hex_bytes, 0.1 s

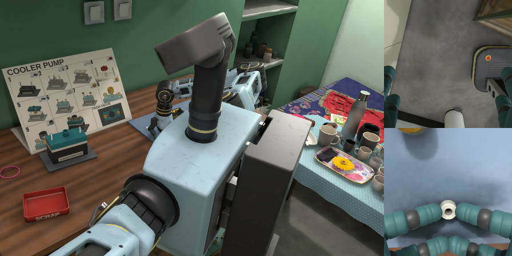R -29 810 1123, 0 100 0, 65 0 -76, 11, tips 18 -13 108, 19 14 109, -19 6 108, -19 -6 108. L -400 590 313, 0 100 0, 44 0 90, 112, tips 19 66 131, 19 -66 131, -19 -66 131, -19 66 131. Base. Camera 811, 6 55 84, 99 -11 0

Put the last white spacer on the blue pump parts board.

800800800800800800E828007DA80C80082680C80081A80D8007E680D800800800800800800000800800800800800800800800800800800800800800800
